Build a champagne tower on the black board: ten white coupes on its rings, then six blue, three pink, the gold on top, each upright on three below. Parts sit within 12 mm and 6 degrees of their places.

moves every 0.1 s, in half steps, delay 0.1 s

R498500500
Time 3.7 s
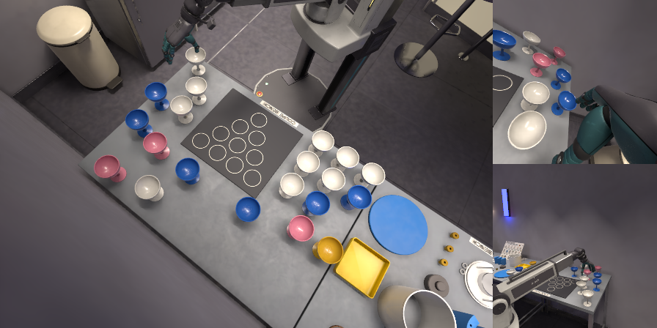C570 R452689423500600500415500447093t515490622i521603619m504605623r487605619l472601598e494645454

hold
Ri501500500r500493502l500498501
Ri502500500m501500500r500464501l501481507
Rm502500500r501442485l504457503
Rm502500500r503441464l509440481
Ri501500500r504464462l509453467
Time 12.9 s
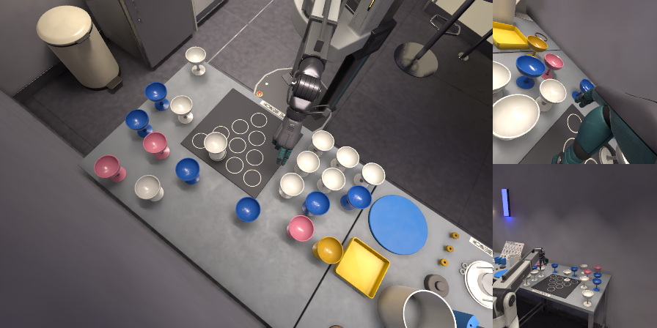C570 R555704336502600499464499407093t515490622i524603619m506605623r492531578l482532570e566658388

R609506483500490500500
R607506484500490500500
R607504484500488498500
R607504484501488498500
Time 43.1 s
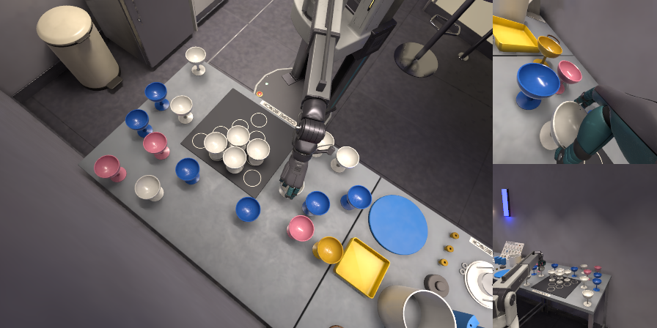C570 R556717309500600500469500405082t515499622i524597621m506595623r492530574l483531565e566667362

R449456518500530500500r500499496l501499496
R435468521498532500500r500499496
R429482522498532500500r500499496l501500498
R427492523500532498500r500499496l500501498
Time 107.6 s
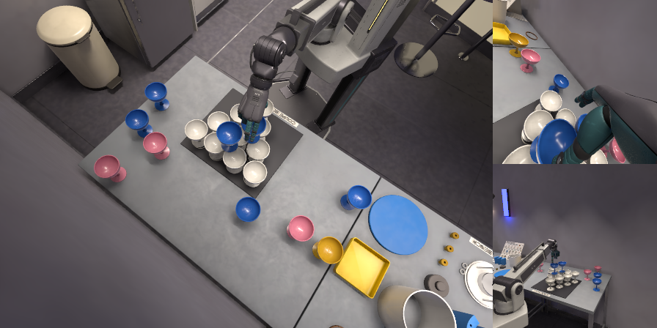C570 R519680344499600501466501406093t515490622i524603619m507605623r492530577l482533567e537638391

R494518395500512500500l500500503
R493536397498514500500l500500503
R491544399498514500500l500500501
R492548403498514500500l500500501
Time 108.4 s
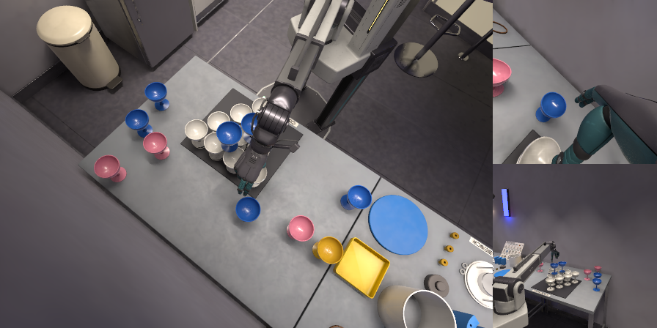C570 R517697301500600501448501414093t515490622i524603619m507605623r491531578l482532570e537651349

R497566415498514500500
R497562433498510500500
R498552455498506500500
R497534478498504500500
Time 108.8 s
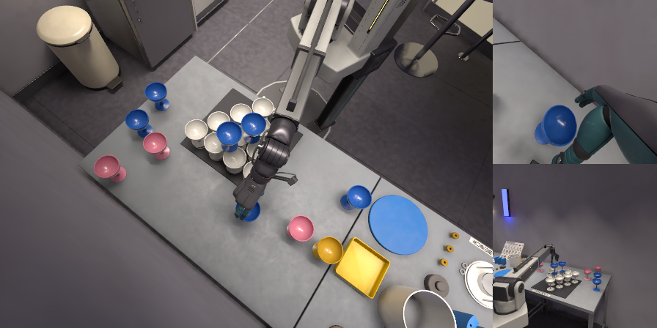C570 R517710286500600501442501419093t515490622i524603619m507605623r491531578l482532570e538662335

R496520493
hold
hold
hold
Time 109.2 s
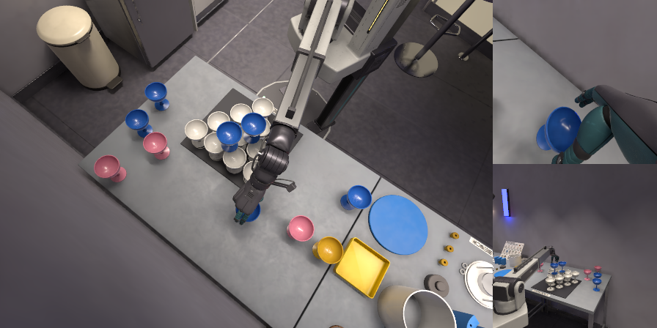C570 R517712285500600500441500419093t515490622i524603619m507605623r491531578l482532570e538664333

R494512501
R492526502t500502500i500499501m500498500
R492534502t500504501r500500499
R496534501t500508501i500497501m500496500r500499496l501499497
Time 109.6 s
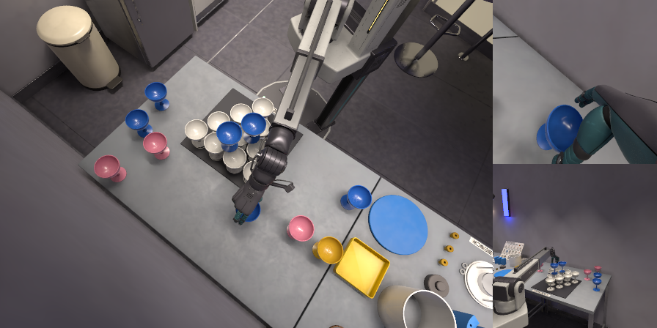C570 R516716285500600500441500419093t515491622i524603619m507604623r491531578l482532570e538666334

R498524500t500502500i500498501m500498500r500500499l500500501
R499512502t500503499i500496501m500495500r500500501
R499504502t500505499i500494502m500493500l500501502
Rt500509500i500491502m500490500
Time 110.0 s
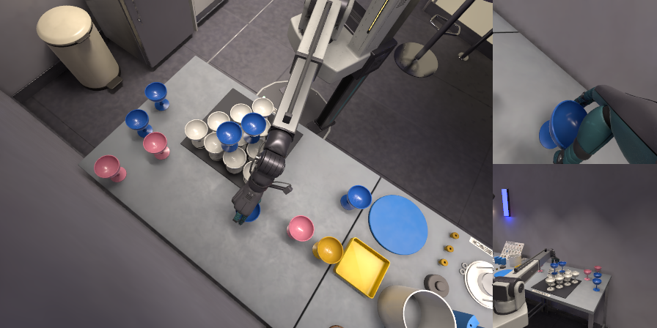C570 R516721285500600500441500419088t515496622i524599621m506600623r491531578l482532570e538671334

Rt500499500i500503499m500496500
Rt500501500i500502500m500501500
Rt500506501i500499500m500499500r500500498l501500499
R499492502t500512501i500495501m500496500r500499496l501499496
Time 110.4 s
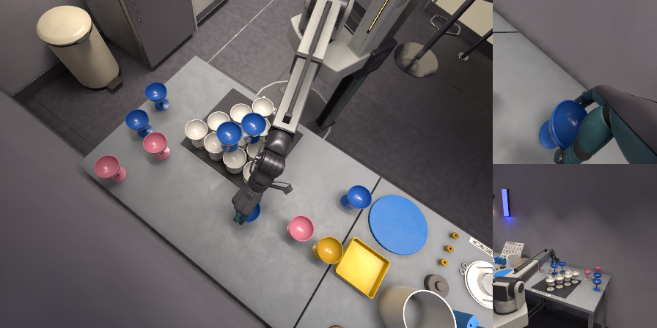C570 R516721285500600500441500419084t515498622i524599620m506596623r491531578l482532570e538671334

R497482503m500495500r500499496l502499496
R497462503500502500500t500512500i499493502m500491500r500499496l502499496
R499442502500506500500r500499496l502500496
R498418509500510498500r500499496l501499496
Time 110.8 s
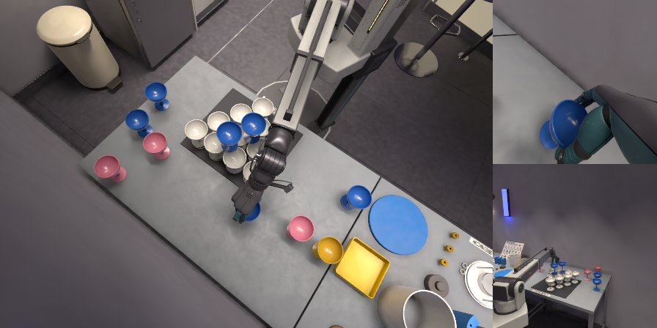C570 R516713286500600500439500420081t515499622i524598621m506594623r492530574l484531564e538665334

R498402519500510498500t501513500m500494500r500499496l501499496
R497396533498510500500i500495501r500499496l500499496
R499402548498512500500r500499496
R497418566500512498500t500513500r500499496l500500498
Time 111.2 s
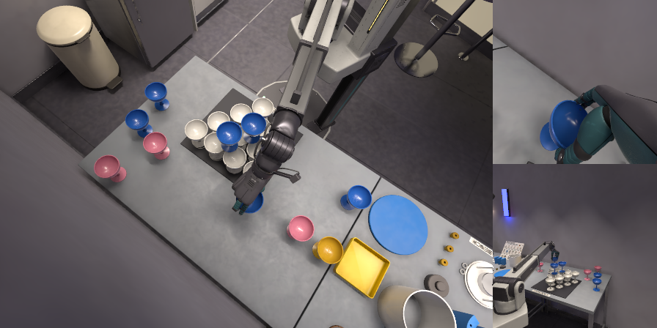C570 R516695291500600499434499425081t515499622i524597621m506594623r492529570l484530560e539651337

R498436582500512498500i499495501r500499496l500501498
R496462597500512500500
R494484606500512500500
R495498610500512498500r500501498
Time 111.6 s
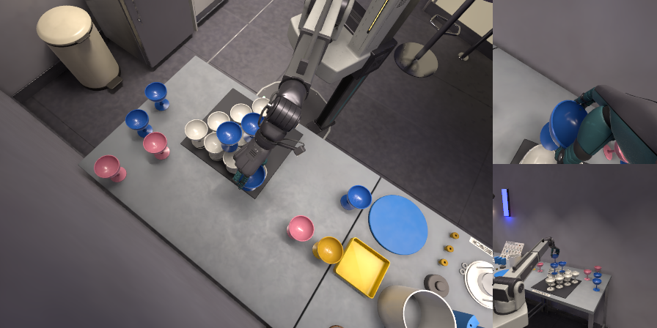C570 R516683312500600498427499432081t515499622i524597621m506594623r492528566l483531557e542640357

R498502605500510498500
R500510588502508500500
R499516566502506500500r500501498
R498516537502504500500
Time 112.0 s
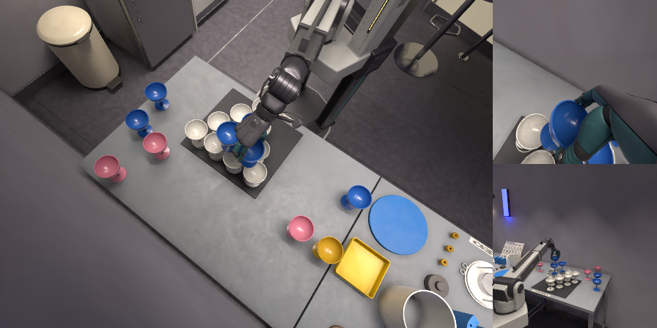C570 R516685330501600497423499437081t515499622i524597621m506594623r492529565l483531557e544642375

R497510515
R499506502
R498502500
hold
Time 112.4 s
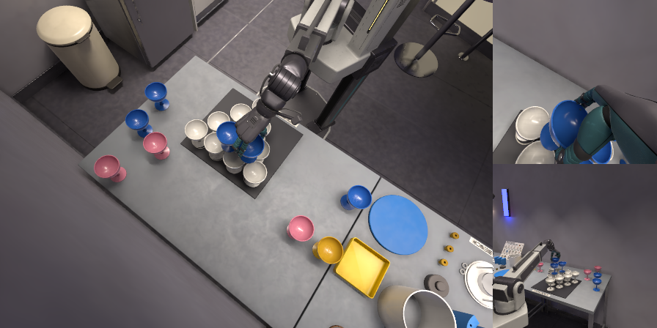C570 R516686332501600498422499437081t515499622i524597621m506594623r492529564l483531557e544643376

hold
R499510502498500499500
R501522506495500497500
R501530504
R500530502t500510500i499496501m501495500
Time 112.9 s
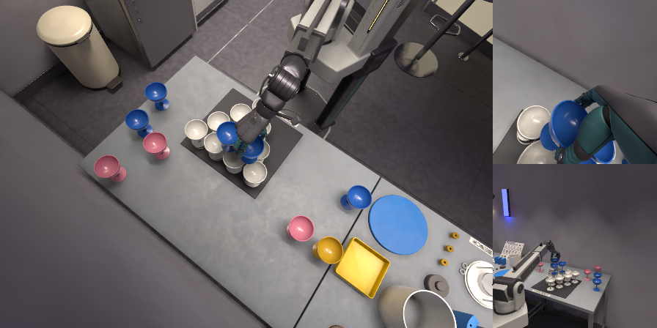C570 R516689332502600496422499437081t515499622i524597621m506594623r492529564l483531557e544647377

R499524502t500503500i500499500m500498500
R499514502t500499500i500501500m500501500r500500499
Rr500500499
Rt500499500m500501500r499500500
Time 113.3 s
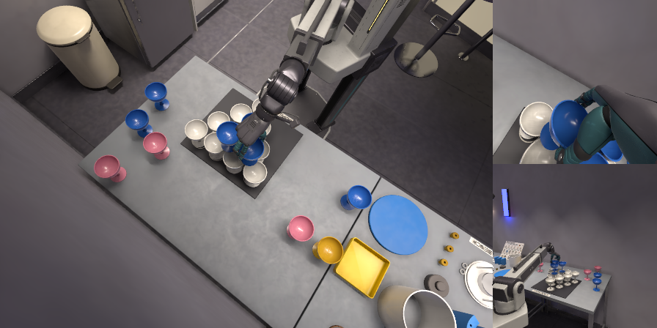C570 R517694333502600496422499437084t515498622i524599621m506595623r492529564l483531557e545650378

R496500501t500499500i500501500m500501500r499500500
Rt500497500i500503499m500503500r500500499
Rt500493500i500505498m500507500r500500503l500500504
Rt500495500i500504499r500501507l500500505
Ri500501500r500501505l500501509
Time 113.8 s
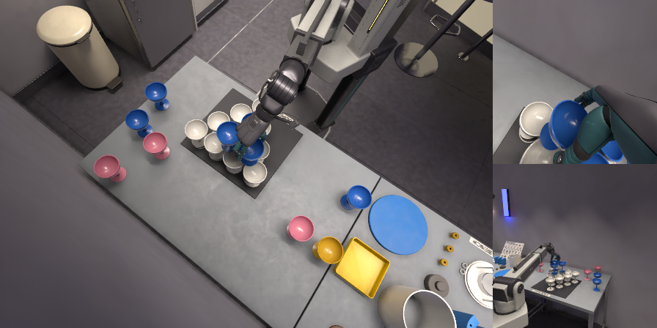C570 R517694333502600496422499437093t515492622i524603619m506601623r492529568l483531560e544650378

R498494500i500498501r500500503l500501506
R496482501r499501503l500500503
R493464504t500499500i500501500m500503500r499501503l500500502
R486448509r499501503l500501502
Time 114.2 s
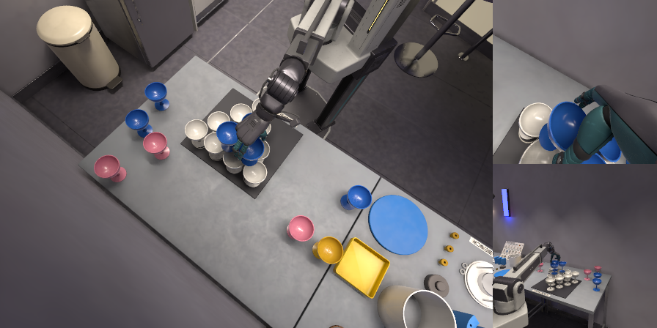C570 R516690333502600496422499437093t515491622i524602620m506603623r491530574l482531565e544646378

R470440521502502500500t500499500r500501503l500501502
R447440537r500501503l500501502
R428454552l500501502
R414476563500502500500l500500504
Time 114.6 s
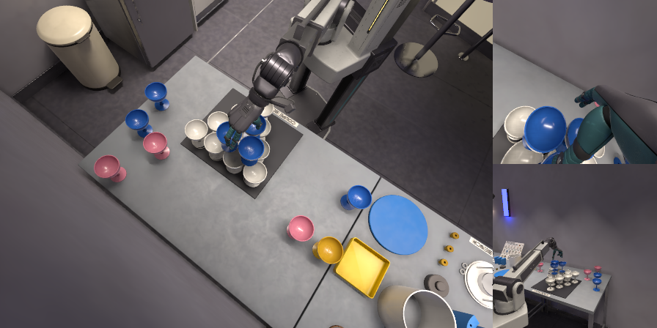C570 R508679338502600496422499438093t515490622i524604619m506605623r491531577l482532567e539638380

R409496566l500500503
R409510566502502501500l500500501
R411520566502504501500l500500501
R414526565
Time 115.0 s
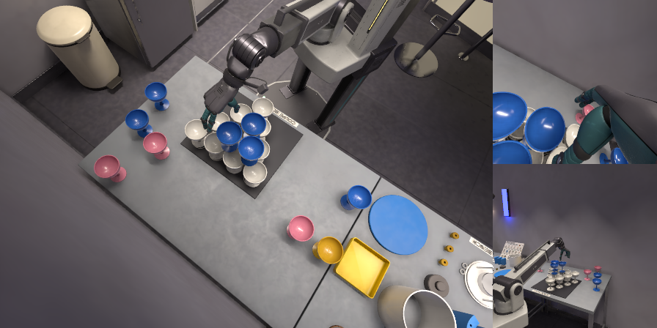C570 R487679354502600497421500439093t515490622i524604619m506605623r491532578l482532570e521638394

R414530563502502501500
R414536563502502501500
R414538565
R415540567500504502500
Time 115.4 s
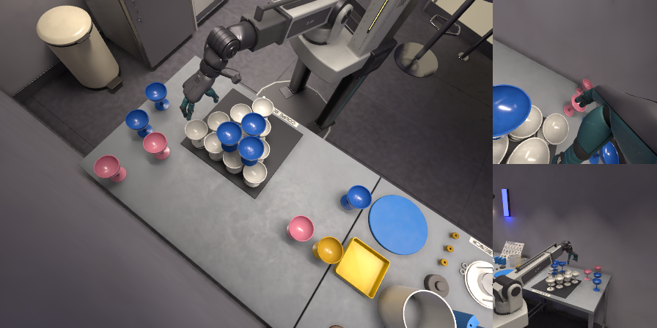C570 R472686365501600498420500440093t515490622i524604619m506605623r491532578l482532570e510642402

R414538565
R414536565502502501500
R414536565502502501500
R416536563
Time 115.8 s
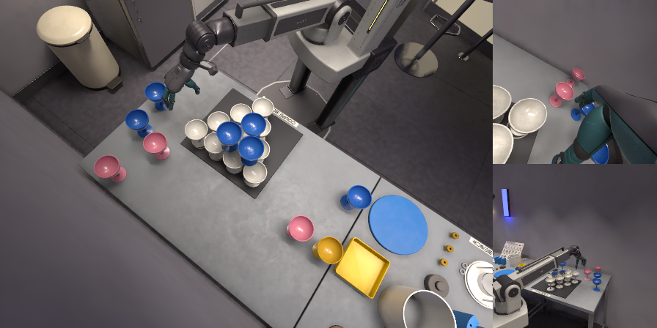C570 R451695381501600498419500442093t515490622i524604619m506605623r491532578l482532570e491650415

R418536562502504501500
R416540563
R416544563
R416546563500502502500
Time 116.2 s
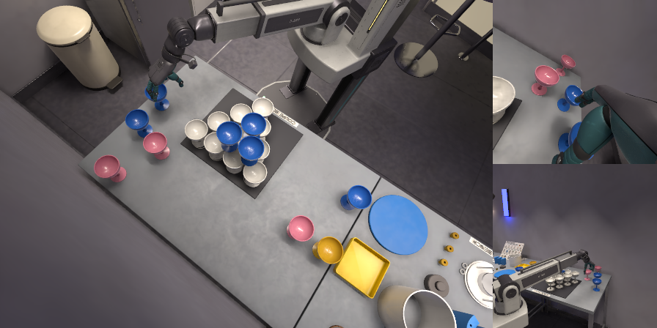C570 R434703394501600499418500443093t515490622i524604619m506605623r491532578l482532570e476657425

R429544555
R444538544
R465530527502502500500
R482518512
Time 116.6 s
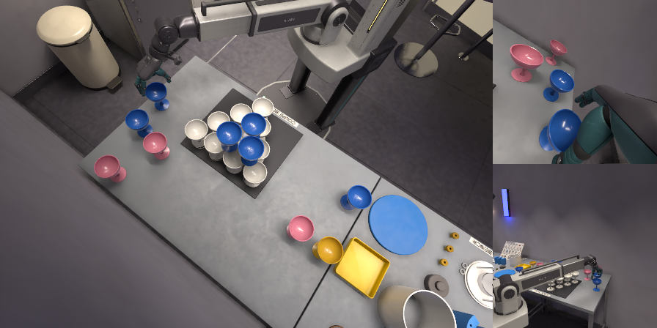C570 R421712404501600500417500444093t515490622i524604619m506605623r491532578l482532570e465664432

R493508504
hold
hold
hold
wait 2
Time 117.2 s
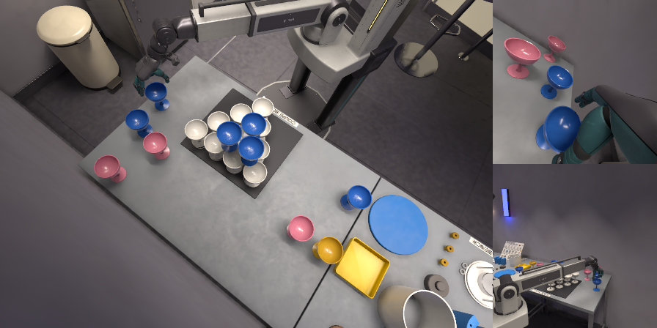C570 R421713404501600500417501444093t515490622i524604619m506605623r491532578l482532570e464665432

R500502500
hold
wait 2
R500512498
R500526498t500502500i500498501m500498500
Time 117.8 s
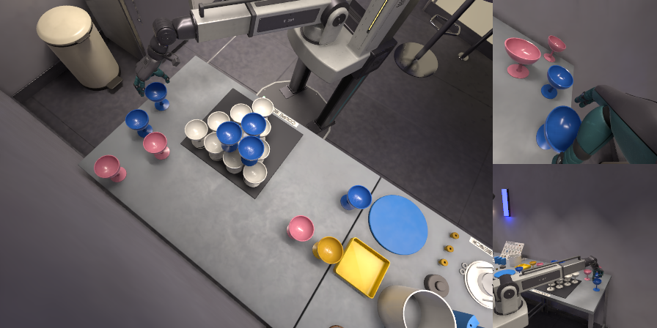C570 R421713404500600500417500444093t515490622i524604619m506605623r491532578l482532570e464666432

R500534498t500504501l501500500
R498534500t500508501i499497501m500496500r500499496l501500497
R498524500t500502500m500498500r500500499l500500501
R500512500t500504499i500496501m500496500
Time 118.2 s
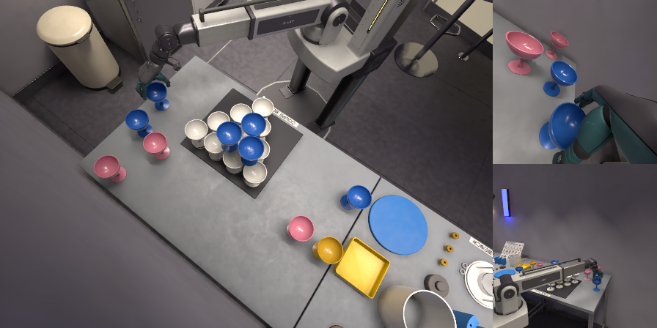C570 R421720404501600500417501444091t515496623i524601620m506602623r491531577l482532569e464671432

R500504500t500505499i500493502m500493500r500500501
Rt500509500i500491502m500490500
Rt500502500i500502499m500501500l501501500
Rt500506501i500501500m500501500r500499498l501500498
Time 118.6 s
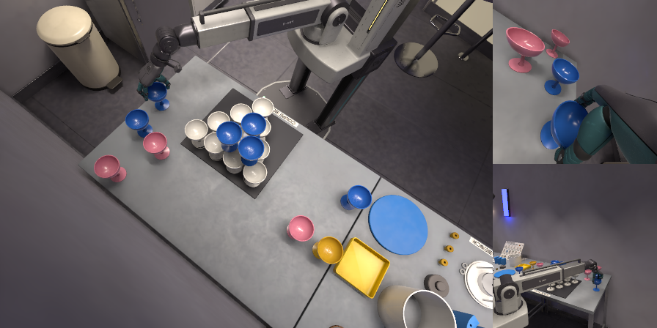C570 R421721404500600500417500444082t515499622i524597621m506595623r491531578l481532571e465671432

Rt500509501i500499500m500499500r500499496l502499496
R500492500t500508501i499496501r500499496
R502482500i499494501m500496500r500499496l502499496
R507464496r500499496l502500496
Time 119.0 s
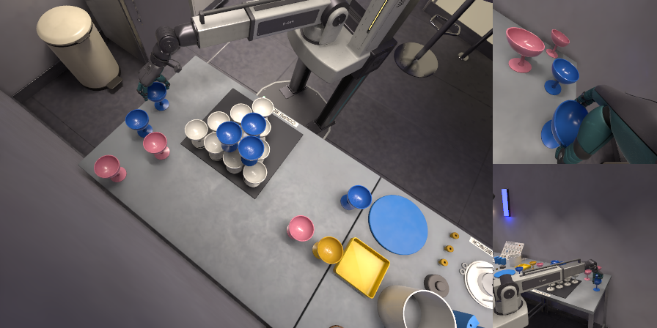C570 R421720404501600500417501444082t515501622i524599620m506598623r492530575l483531567e465670432

R517446492t500511500i500492502m500492500r500499496l501499496
R539430483498500500500t500512500r500499496l501499496
R561422472r500499496l501500496
R578426466t501513500r500499496
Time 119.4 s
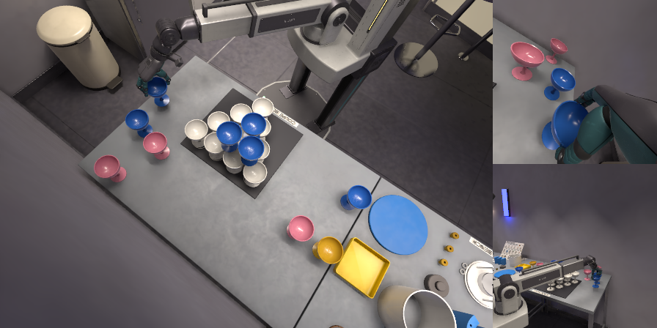C570 R425709402500600500417500444081t515500622i524597621m506596623r492529571l484530562e469662431

R588438461m500495500r500499496
R593450460r500500496l500500498
R595458460
R597464459498500499500
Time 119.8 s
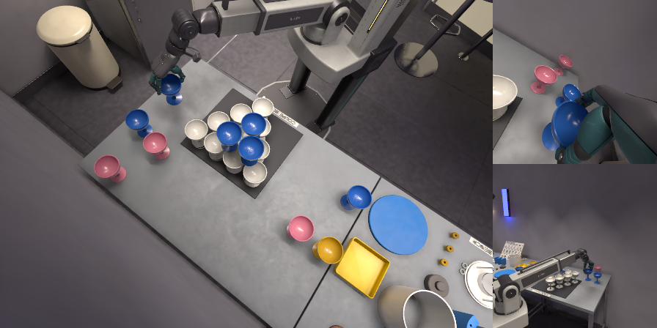C570 R446694393500600499417499444081t515500622i524597621m506595623r492528567l484530558e491649424

R597468457i499494501r500500497l500501500
R596472455
R596476453
R596478453
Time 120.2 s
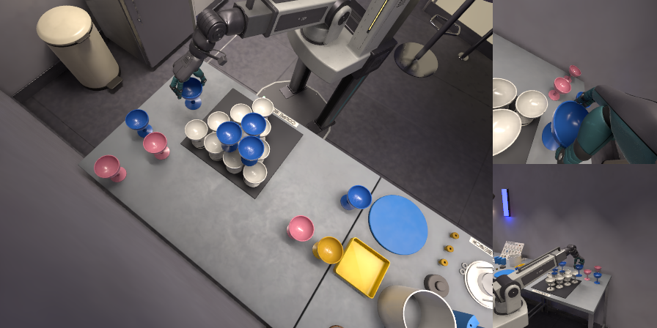C570 R467688384499600498417499444081t515500622i524597621m506596623r492528565l483531557e510645417

R598478453
R602482452498500499500
R600488454
R582500463
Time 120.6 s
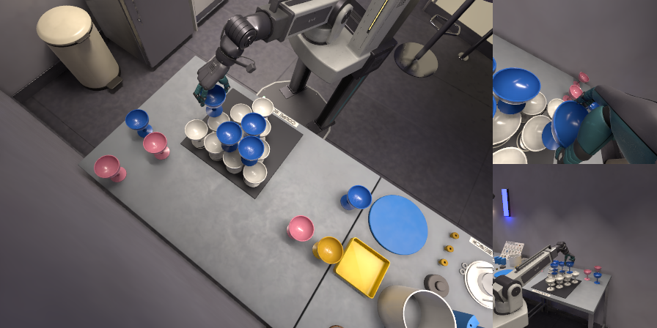C570 R489684373499600498417498445081t515500622i524597621m506596623r492528565l483531557e528642410

R557512470
R529516483
R509514494
R500508500
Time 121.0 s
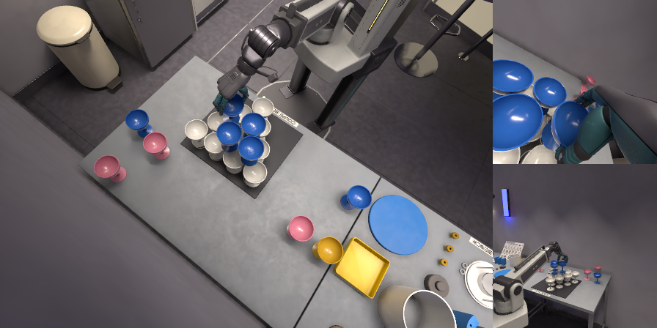C570 R500686368500600498417498445081t515500622i524597621m506596623r492528565l483531557e535644407

R499502502500498498500
hold
hold
hold
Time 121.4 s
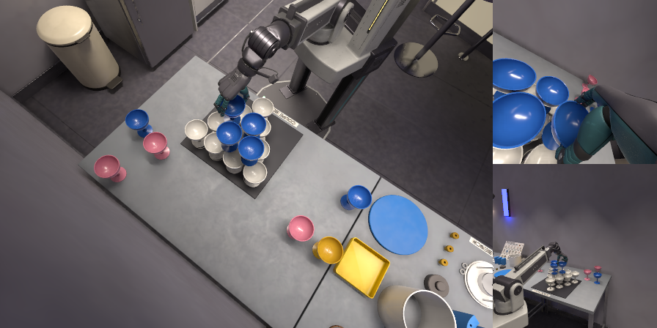C570 R501686368500600497417499444081t515500622i524597621m506596623r492528565l483531557e535644408

hold
R496500501
hold
R496500501t501512500i498494501m501494500
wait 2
R499512502498500499500
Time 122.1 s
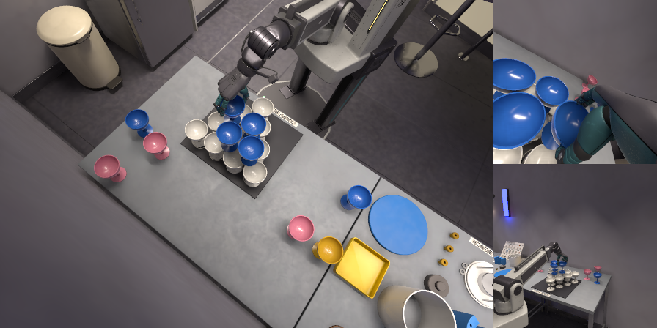C570 R500686368500600497417499444081t515500622i523597621m506596623r492528565l483531557e535645408

R499524502
R499530502500500498500
R499530502t500509500i499496501m501496500
R496522501t500503500i500499500m500499500r500500499
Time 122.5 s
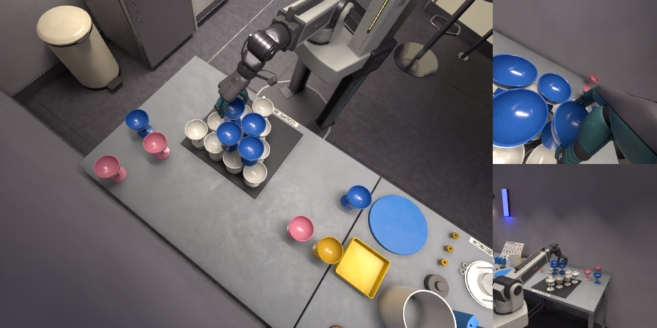C570 R501691368501600497417499444081t515500622i523597621m506596623r492528565l483531557e535649408

R496514501t500499500i500501500m500501500r500499500
Rr499500500
Rt500499500r500500499
Rt500499500i499500500m500501500r500501500
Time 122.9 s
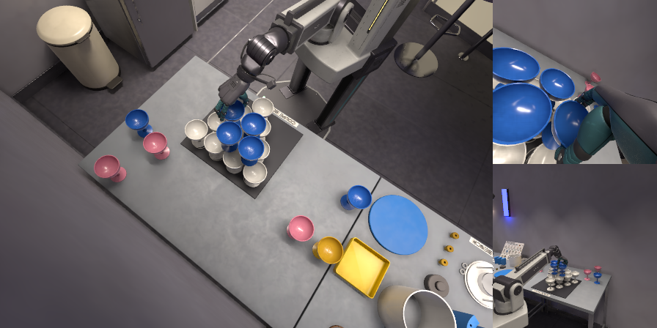C570 R500694368501600497417499444084t516499622i523599620m506597623r492528565l483531557e535651408

Rt500497500i499502499m500503500
Rt500493500i500505499m500507500r500500503l500499504
Rt500492500i501506498m500507500r499501505l500500504
R498498500t500495500i501503499m500504500r499501505l499501509
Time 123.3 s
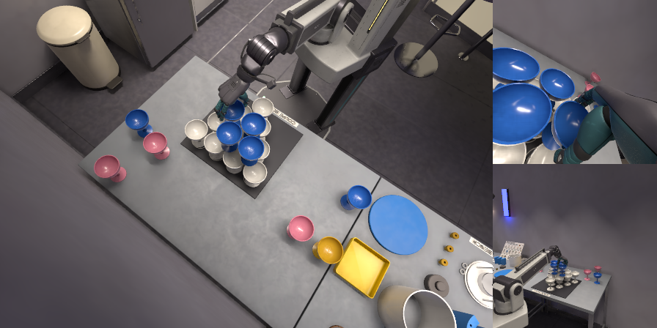C570 R501694368501600497417499444093t515494622i523603619m506602623r492529567l483531559e535651408

R496488501t500499500i500499500m501500500r500501504l500500505
R494476501t500499500i500499500m500501500r500501503l500500506
R490456500m500501500r500501503l500500505
R480442501r500501503
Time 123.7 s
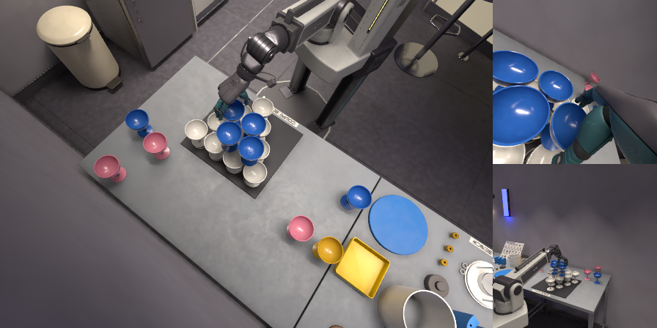C570 R500690368501600497417499444093t515490622i523603619m506605623r492530574l482531566e534646408

R451436503r500501503
R423442503r500501502l500501502
R402466504
R392492504l500501502
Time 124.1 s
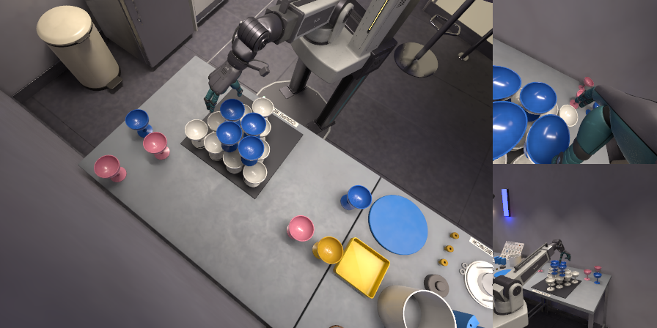C570 R491679369502600497417500444093t515489622i523604619m506605623r492531577l482531569e526638407

R390514503502502501500t500501500
R392528502
R394538504
R393542506
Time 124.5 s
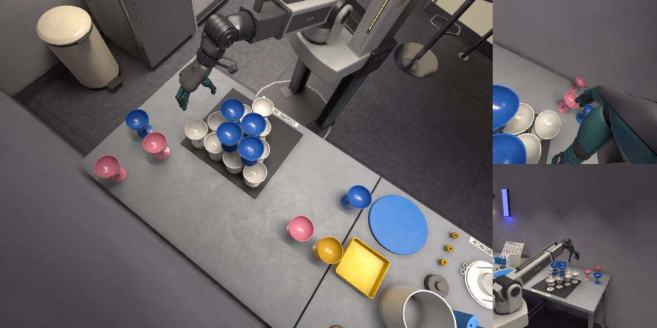C570 R469680369502600498417501444093t515490622i523604619m506605623r492532578l482532570e506638405

R393548508500500502500
R395552508
R397552505
R400550503
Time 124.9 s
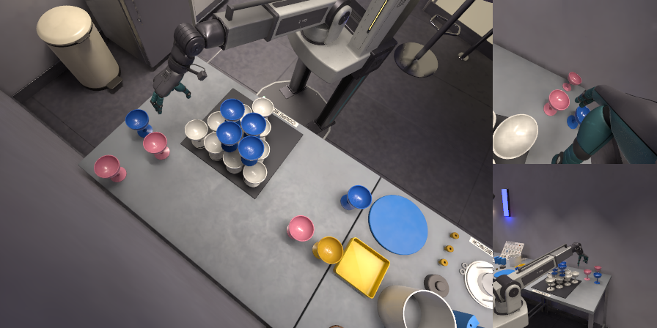C570 R443691370502600499417501444093t515490622i523604619m506605623r492532578l482532570e480647404

R400552504501500504500
R400556504
R402558504
R406558503500502502500
